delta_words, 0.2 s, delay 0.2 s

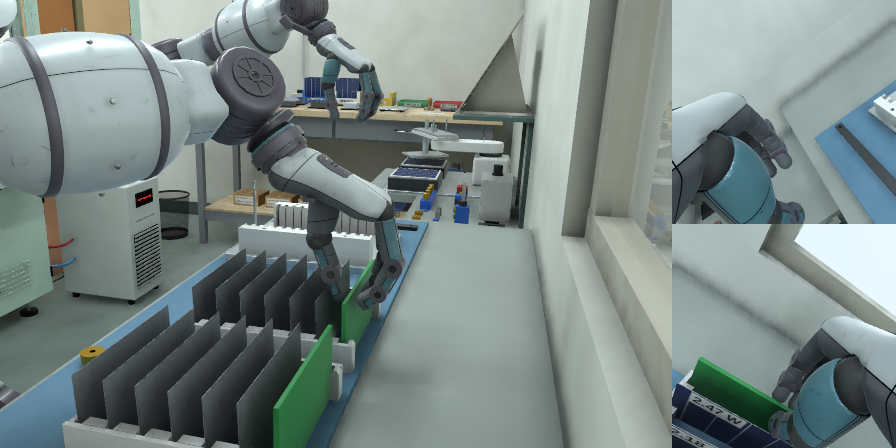R 26 262 658, 7 100 -2, 96 -7 -26, 11, tips 22 42 153, 30 74 154, 6 74 155. L 30 126 1342, -1 100 0, -94 -1 34, 41, tips 22 -27 153, 30 -89 155, 6 -88 155. Base. Camera 351, 0 27 96, 100 -2 0

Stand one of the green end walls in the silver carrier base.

R right 1 down 1 near 1 tipaway 0 close 11t500505500i500493500m500492499 L right 0 open 1t500501500i500500500m500499500 B500500500
